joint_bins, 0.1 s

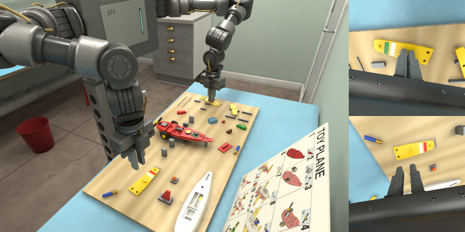R joints 105 43 -117 103 -71 7 146, 516 -336 919, 0 0 -100, -3 100 0, 14. L joints 91 30 -115 121 -68 -12 81, 415 211 829, 0 0 -100, 99 -11 0, 3. Torso joints 729. Camera 883 -587 1364, -55 62 -56, 77 64 -4

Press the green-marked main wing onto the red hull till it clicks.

128 128 128 129 128 128 128 32 133 128 131 133 125 133 132 0 128
